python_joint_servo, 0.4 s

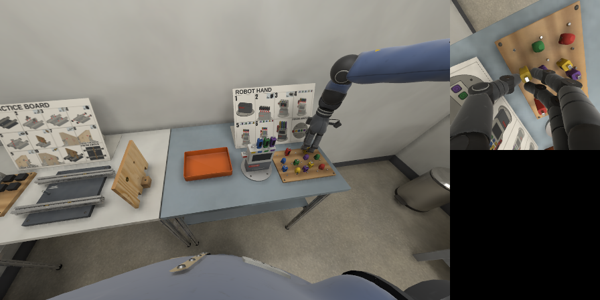R joints 119 49 -131 111 -68 17 -20, 682 -357 54, -11 3 -99, -97 23 12, 10, tips 0 -19 177, 15 19 178, -15 9 178. Torso joints 579. Base. Camera 134 1 612, 65 7 -75, 9 -100 -1
arm.servo_j([2.080, 0.847, -2.292, 1.929, -1.193, 0.302, -0.348])
arm.gripper.move(0.010)
arm.move_thumb(0.000, -0.019, 0.177)
arm.move_index(0.015, 0.019, 0.178)
arm.move_middle(-0.015, 0.009, 0.178)
torso.move(0.579)
base.move(0.000, 0.000, 0.000)

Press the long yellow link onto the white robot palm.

arm.servo_j([2.097, 0.850, -2.284, 1.933, -1.211, 0.317, -0.348])
arm.gripper.move(0.000)
arm.move_thumb(0.000, -0.010, 0.173)
arm.move_index(0.015, 0.010, 0.175)
arm.move_middle(-0.015, 0.004, 0.175)
